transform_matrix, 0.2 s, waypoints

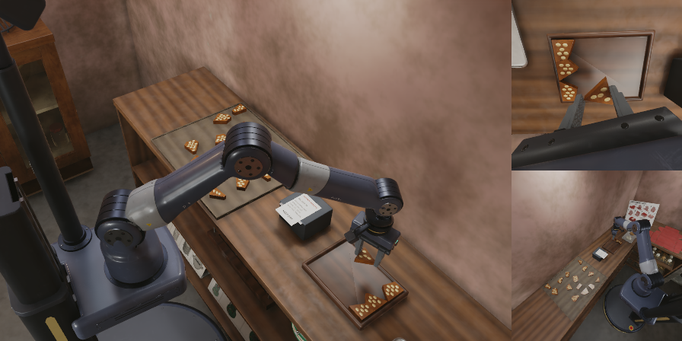R 588 -293 119, -1 1 -100, -35 94 1, 46. Base. Camera -22 -787 1130, 35 63 -69, 87 -49 0
matrix: -0.936 -0.353 -0.007 0.588 -0.353 0.936 0.005 -0.293 0.005 0.007 -1.000 0.119; gripper: 0.046
base: 0.000 0.000 0.000

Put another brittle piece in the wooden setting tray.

matrix: -0.974 -0.227 -0.003 0.597 -0.227 0.974 -0.003 -0.352 0.004 -0.002 -1.000 0.095; gripper: 0.041
